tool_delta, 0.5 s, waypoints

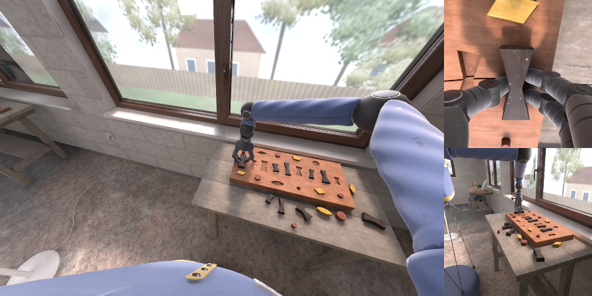R 127 728 617, -2 100 0, -96 -2 27, 17, tips 0 -21 176, 15 17 178, -15 20 178. Base. Camera 792, 0 71 71, 100 0 0

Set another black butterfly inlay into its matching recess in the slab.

R499499494500500500514t500494500i500509500m500506500 B500500500
